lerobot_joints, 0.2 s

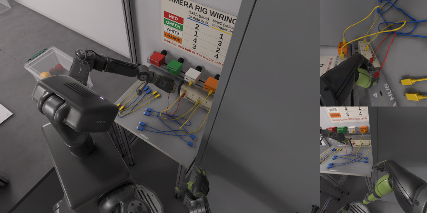R joints 54 82 -90 138 -143 21 -101, 312 -144 135, -14 61 -78, 98 22 -1, 96, tips 15 -12 123, 21 106 124, 4 106 125, -13 107 122, -28 104 102. L joints 63 66 -90 90 82 -14 -57, 556 345 63, 56 24 -79, -39 92 0, 10, tips 15 -29 125, 15 -65 126, 6 -43 71, -10 -41 63, -22 -39 57. Torso joints 469. Base. Camera 61 -356 1085, 30 50 -81, 85 -53 -1
{"right_j1.pos": 53.9, "right_j2.pos": 81.6, "right_j3.pos": -90.4, "right_j4.pos": 137.8, "right_j5.pos": -142.5, "right_j6.pos": 20.9, "right_j7.pos": -101.1, "right_grip.pos": 100, "right_thumb_x.pos": 15.0, "right_thumb_y.pos": -12.0, "right_thumb_z.pos": 123.1, "right_index_x.pos": 21.1, "right_index_y.pos": 105.7, "right_index_z.pos": 124.2, "right_middle_x.pos": 4.0, "right_middle_y.pos": 106.2, "right_middle_z.pos": 125.3, "right_ring_x.pos": -12.5, "right_ring_y.pos": 106.7, "right_ring_z.pos": 121.6, "right_little_x.pos": -28.1, "right_little_y.pos": 104.4, "right_little_z.pos": 102.2, "left_j1.pos": 62.8, "left_j2.pos": 65.8, "left_j3.pos": -90.5, "left_j4.pos": 89.9, "left_j5.pos": 82.2, "left_j6.pos": -14.3, "left_j7.pos": -56.9, "left_grip.pos": 10, "left_thumb_x.pos": 15.2, "left_thumb_y.pos": -29.5, "left_thumb_z.pos": 124.6, "left_index_x.pos": 14.9, "left_index_y.pos": -65.0, "left_index_z.pos": 125.6, "left_middle_x.pos": 6.4, "left_middle_y.pos": -43.3, "left_middle_z.pos": 70.9, "left_ring_x.pos": -10.4, "left_ring_y.pos": -41.2, "left_ring_z.pos": 62.8, "left_little_x.pos": -22.0, "left_little_y.pos": -39.5, "left_little_z.pos": 57.4, "t1.pos": 469.5, "forward.pos": 0.0, "left.pos": 0.0, "turn_left.pos": 0.0}

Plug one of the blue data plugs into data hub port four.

{"right_j1.pos": 53.9, "right_j2.pos": 81.6, "right_j3.pos": -90.4, "right_j4.pos": 137.8, "right_j5.pos": -142.6, "right_j6.pos": 20.9, "right_j7.pos": -101.1, "right_grip.pos": 100, "right_thumb_x.pos": 14.9, "right_thumb_y.pos": -11.9, "right_thumb_z.pos": 123.1, "right_index_x.pos": 21.1, "right_index_y.pos": 105.6, "right_index_z.pos": 124.3, "right_middle_x.pos": 3.9, "right_middle_y.pos": 106.2, "right_middle_z.pos": 125.3, "right_ring_x.pos": -12.6, "right_ring_y.pos": 106.7, "right_ring_z.pos": 121.6, "right_little_x.pos": -28.2, "right_little_y.pos": 104.3, "right_little_z.pos": 102.2, "left_j1.pos": 60.0, "left_j2.pos": 69.4, "left_j3.pos": -85.9, "left_j4.pos": 98.8, "left_j5.pos": 58.6, "left_j6.pos": -18.9, "left_j7.pos": -31.2, "left_grip.pos": 10, "left_thumb_x.pos": 15.1, "left_thumb_y.pos": -29.7, "left_thumb_z.pos": 124.6, "left_index_x.pos": 14.9, "left_index_y.pos": -64.4, "left_index_z.pos": 125.6, "left_middle_x.pos": 6.6, "left_middle_y.pos": -43.3, "left_middle_z.pos": 72.2, "left_ring_x.pos": -10.4, "left_ring_y.pos": -41.1, "left_ring_z.pos": 64.2, "left_little_x.pos": -21.0, "left_little_y.pos": -39.5, "left_little_z.pos": 59.4, "t1.pos": 469.5, "forward.pos": 0.2, "left.pos": 0.2, "turn_left.pos": 0.0}
